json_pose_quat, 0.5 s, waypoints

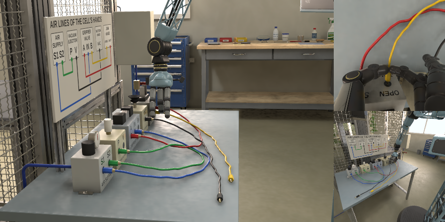R 660 -357 51, 1 18 -98, 22 96 18, 0, tips 0 -13 159, 30 96 176, 0 9 162, -30 95 176. Base. Camera 873 1393 493, -13 -96 -24, -99 14 -2
{"arm": {"position": [0.660, -0.357, 0.051], "rotation": [0.004, -0.110, -0.990, -0.091], "gripper": 0.000, "thumb": [0.000, -0.013, 0.159], "index": [0.030, 0.096, 0.176], "middle": [0.000, 0.009, 0.162], "ring": [-0.030, 0.095, 0.176]}, "base": [0.000, 0.000, 0.000]}

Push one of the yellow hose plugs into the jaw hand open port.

{"arm": {"position": [0.665, -0.357, 0.058], "rotation": [-0.011, -0.109, -0.990, -0.091], "thumb": [0.000, 0.007, 0.144], "index": [0.030, 0.094, 0.176], "middle": [0.000, -0.024, 0.135], "ring": [-0.030, 0.094, 0.177]}}
